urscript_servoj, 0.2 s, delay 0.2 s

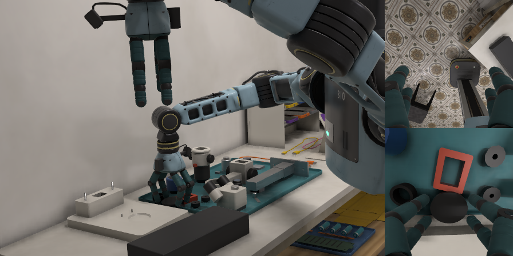R joints 46 78 -57 93 80 -81 -123, 433 -462 28, -2 -2 -100, -73 68 0, 55, tips 19 -36 131, 19 36 131, -19 36 131, -19 -36 131. L joints 133 34 -102 65 -62 115 -57, 494 238 430, 0 0 -100, 0 -100 0, 112, tips 19 66 131, 19 -66 131, -19 -66 131, -19 66 131. Torso joints 621. Base. Camera 526 1186 567, -9 -97 -20, -99 11 -5
servoj([0.8030, 1.3635, -0.9950, 1.6271, 1.4009, -1.4174, -2.1536]) # right
rq_move(129) # right
set_thumb([0.019, -0.036, 0.131]) # right
set_index([0.019, 0.036, 0.131]) # right
set_middle([-0.019, 0.036, 0.131]) # right
set_ring([-0.019, -0.036, 0.131]) # right
servoj([2.3128, 0.5880, -1.7884, 1.1290, -1.0879, 2.0124, -0.9885]) # left
rq_move(0) # left
set_thumb([0.019, 0.066, 0.131]) # left
set_index([0.019, -0.066, 0.131]) # left
set_middle([-0.019, -0.066, 0.131]) # left
set_ring([-0.019, 0.066, 0.131]) # left
set_torso([0.621])
set_base([0.000, 0.000, 0.0000])

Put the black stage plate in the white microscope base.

servoj([0.8165, 1.3249, -1.0049, 1.6172, 1.3508, -1.4638, -2.1266]) # right
rq_move(128) # right
servoj([2.3128, 0.5867, -1.7884, 1.1265, -1.0880, 2.0131, -0.9897]) # left
set_base([0.000, 0.000, 0.0003])
